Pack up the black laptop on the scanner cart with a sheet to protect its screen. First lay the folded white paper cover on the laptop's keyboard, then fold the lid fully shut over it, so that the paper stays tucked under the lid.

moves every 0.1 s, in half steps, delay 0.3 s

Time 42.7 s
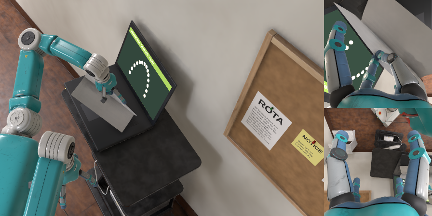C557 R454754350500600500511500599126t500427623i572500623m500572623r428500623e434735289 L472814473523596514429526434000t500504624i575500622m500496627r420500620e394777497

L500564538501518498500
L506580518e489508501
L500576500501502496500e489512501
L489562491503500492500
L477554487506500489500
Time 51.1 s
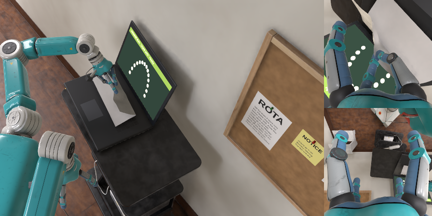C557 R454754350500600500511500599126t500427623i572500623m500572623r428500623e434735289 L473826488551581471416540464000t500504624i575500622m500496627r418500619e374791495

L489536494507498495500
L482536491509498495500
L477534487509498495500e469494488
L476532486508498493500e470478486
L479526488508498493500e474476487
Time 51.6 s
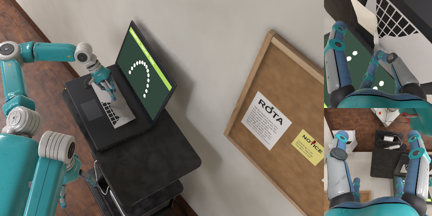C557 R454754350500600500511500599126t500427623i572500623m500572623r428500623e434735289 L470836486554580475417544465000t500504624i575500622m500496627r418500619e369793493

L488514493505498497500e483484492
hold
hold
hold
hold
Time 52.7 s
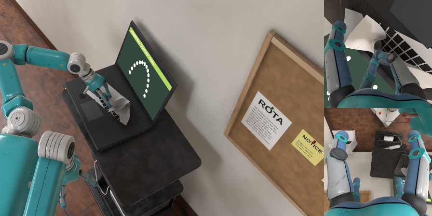C557 R453754350500600500511500599126t500427623i572500623m500572623r428500623e434735289 L466842484557579480420549466000t500505624i578500621m500497627r415500617e364789491

Lt500520498r495500496
Lt500508499m500486498
Li502500498
Li502500499
hold
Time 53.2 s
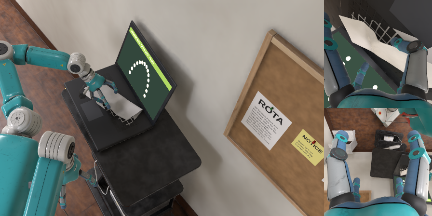C557 R453754350500600500511500599126t500427623i572500623m500572623r428500623e434735289 L466843484557579480420549466070t500543623i594500610m500459623r406500610e364789491

L491492495502498504500
L477482490506494512500e495466493
L477464484507492521500e504450495
L486446479509490527500e523456503
L502432481512488530500
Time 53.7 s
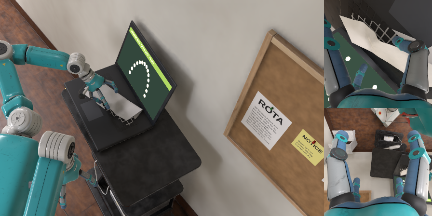C557 R454754350500600500511500599126t500427623i572500623m500572623r428500623e435735289 L464841483554582483419546465073t500543624i597500608m500457623r405500609e363786490

L516422487512488530500
L522420489511488532500
L522420489511486532500
L522420489511486532500
L520420488509488530500
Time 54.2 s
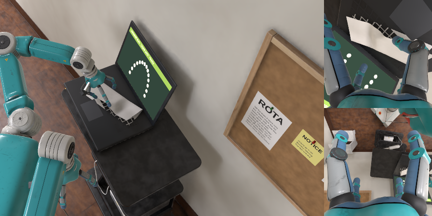C557 R454754350500600500511500599126t500427623i572500623m500572623r428500623e435735289 L465824479531595496413527460073t500543624i596500608m500457623r405500609e377775493

L516438490507492523500
L507468495504496511500
hold
hold
hold
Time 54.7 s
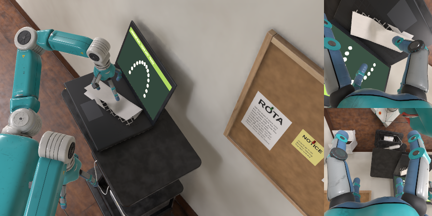C557 R454754350500600500511500599126t500427623i572500623m500572623r428500623e435735289 L469808476509599505413510453073t500543624i596500608m500457623r405500609e397772495

hold
hold
L500498500
hold
hold
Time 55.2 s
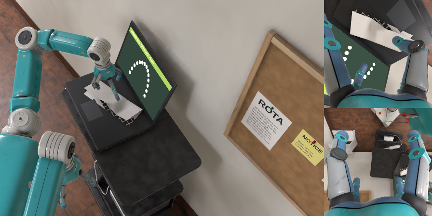C557 R454754350500600500511500599126t500427623i572500623m500572623r428500623e435735289 L469808476509599505412510453073t500543624i596500608m500457623r405500609e397772495

hold
L501532511500486503500t500496500m500504500
L504566521498474506500t500488500m500511500
L503580525495470506500t500493499i499500501m500510499r500500499
L502580527493468505500t500497500i499500500m500502500r499500499
L502582527495468506500t500497499m500503499
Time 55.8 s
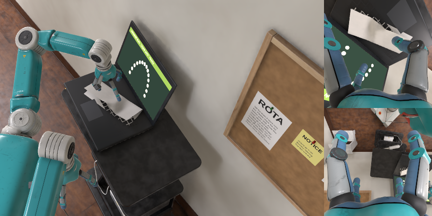C557 R453754350500600500511500599126t500427623i572500623m500572623r428500623e435735289 L469815478506600505417508444065t500539624i596500608m500461623r405500609e397772495

L503580525496470505500t500487497i499500501m500515496r499500499
L505574519498476503500t500497500i502500498m500503500r498500498
L504568514498484503500t500495499m500508499r499500499
L502564507499492502500t500505501i503500497m500495502r497500497
L500562503
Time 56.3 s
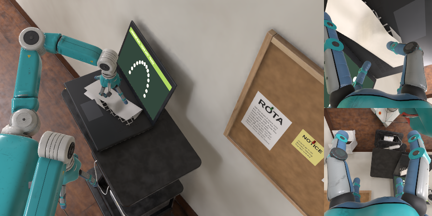C557 R454754350500600500511500599126t500427623i572500623m500572623r428500623e435735289 L470838485500600501435501424041t500527622i593500611m500473621r406500611e399772496

L500552500
L500540500
L500520500
hold
hold
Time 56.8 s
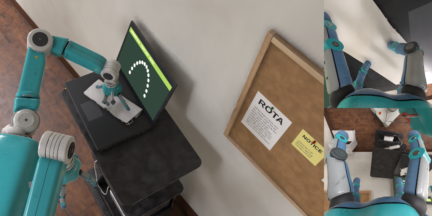C557 R454754350500600500511500599126t500427623i572500623m500572623r428500623e435735289 L471854486500600501438500421050t500532623i593500611m500469623r406500611e404774496

Lt500500501
hold
Lm500499501
L499500502500504500500
L499500502500512500500
L499500502500520500500
L497500500499522502500
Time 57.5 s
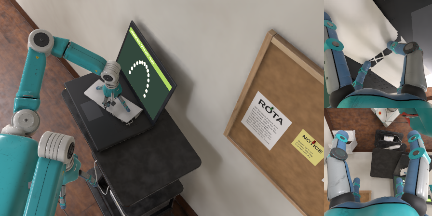C557 R453754350500600500511500599126t500427623i572500623m500572623r428500623e435735289 L471854486500600501438500422049t500531623i593500611m500469623r406500611e404774496

L497500500499522502500m500499501
L497500500500522500500
L497500500500524500500
L497500500499524502500m500498500
L499500502499522502500
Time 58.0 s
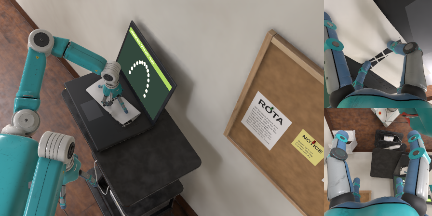C557 R453754350500600500511500599126t500427623i572500623m500572623r428500623e435735289 L471854486500600500425500434049t500532623i593500611m500469623r406500611e404774496

L499500502499522502500
L497500500500518500500
L498500499500510500500m500498501
hold
L499500502
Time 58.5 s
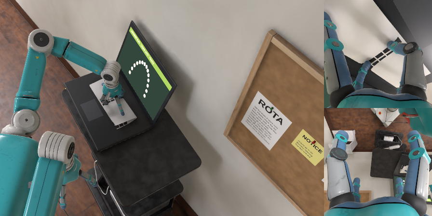C557 R453754350500600500511500599126t500427623i572500623m500572623r428500623e435735289 L471854486500600500413500450049t500531623i593500611m500469623r406500611e404774496

Lt500501500
L499488502t500510500m500490501
L498462503t500519499m500480500
L500436503498500499500t500515500m500484500
L500422500t500506500m500493499
L501416493
